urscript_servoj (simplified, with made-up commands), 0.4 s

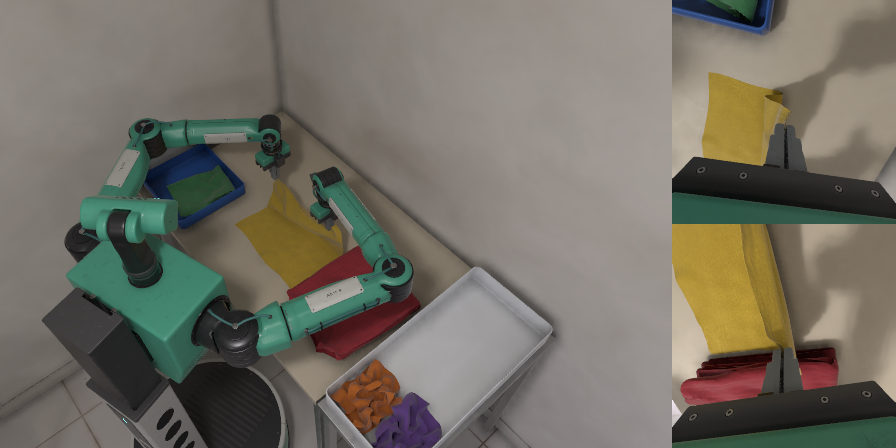R joints 93 37 -92 99 -88 89 -11, 599 -158 149, 0 0 -100, 95 -30 0, 2. L joints 93 25 -92 79 -88 90 -51, 678 111 158, 0 1 -100, 96 -27 0, 2. Torso joints 609. Base. Camera -299 -758 1543, 52 33 -79, 54 -84 0
right: servoj([1.6150, 0.6446, -1.6018, 1.7241, -1.5397, 1.5593, -0.1835])
right: rq_move(251)
left: servoj([1.6227, 0.4325, -1.5989, 1.3838, -1.5306, 1.5781, -0.8891])
left: rq_move(251)
set_torso([0.609])
set_base([0.000, 0.000, 0.0000])

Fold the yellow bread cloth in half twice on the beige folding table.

right: servoj([1.6122, 0.6379, -1.6014, 1.6878, -1.5414, 1.5593, -0.2130])
right: rq_move(243)
left: servoj([1.6243, 0.3997, -1.5967, 1.3160, -1.5292, 1.5830, -0.9251])
left: rq_move(255)
set_base([0.000, 0.000, -0.0002])
